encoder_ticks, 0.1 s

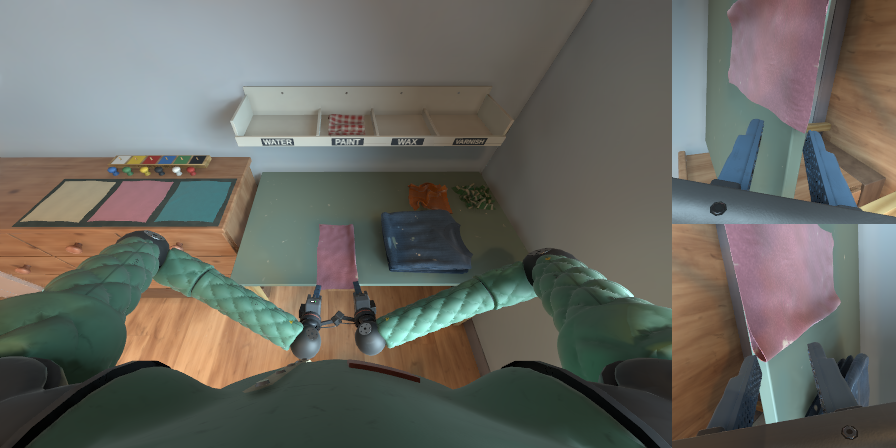R joints 47 38 -120 123 -33 -90 18, 452 -77 811, 87 10 -48, 47 10 88, 41. L joints 52 33 -128 122 -30 -95 25, 443 67 805, 87 -9 -48, -47 9 -88, 36. Torso joints 870. Base. Head 0 52. Camera 136 -1 1622, 61 0 -79, 0 -100 0
2579,2477,688,3449,1668,1026,2255,41,2642,2419,597,3441,1707,964,2330,36,870,0,0,2048,2048,2638

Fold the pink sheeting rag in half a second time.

2548,2456,667,3404,1576,992,2280,43,2584,2416,618,3396,1609,950,2310,36,869,0,0,2048,2048,2638
